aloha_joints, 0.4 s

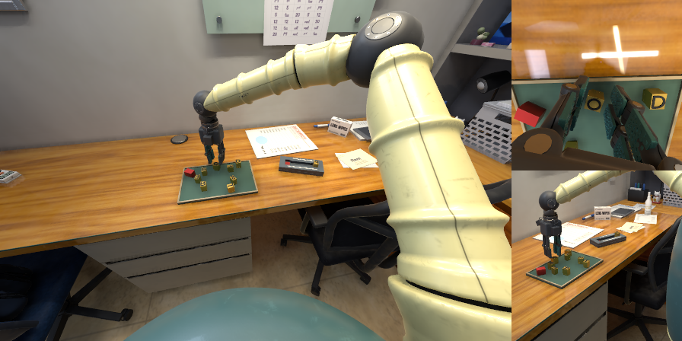R joints 122 3 59 88 126 66 75, 715 191 61, 0 1 -100, -11 -99 -1, 35. Torso joints 426. Camera 134 2 511, 74 2 -67, 3 -100 0
[2.126, 0.053, 1.032, 1.539, 2.201, 1.159, 1.301, 0.31, 0.426]

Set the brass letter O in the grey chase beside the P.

[2.110, 0.048, 1.020, 1.544, 2.187, 1.138, 1.308, 0.31, 0.426]
